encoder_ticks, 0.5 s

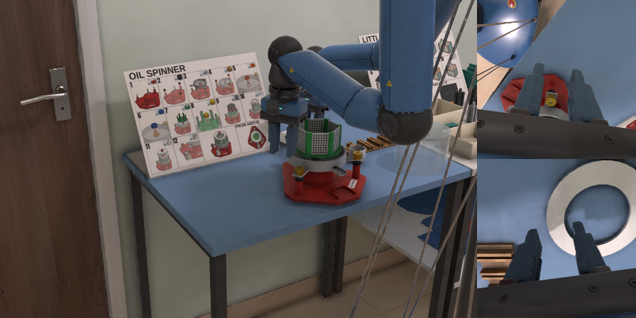R joints 3 19 59 0 -77 97, 531 -242 49, 0 0 -100, 98 -17 0, 40. L joints -10 -14 121 0 -107 -70, 337 172 183, 0 0 -100, 99 17 0, 32. Torso joints 845. Base. Camera -423 1219 749, 59 -69 -42, -76 -65 -1
2087,2259,2717,2049,1167,3147,40,1937,1884,3429,2046,831,1247,32,845,0,0,2048

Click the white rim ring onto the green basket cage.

2087,2280,2639,2050,1225,3147,40,1936,1885,3429,2046,831,1247,32,845,0,0,2048
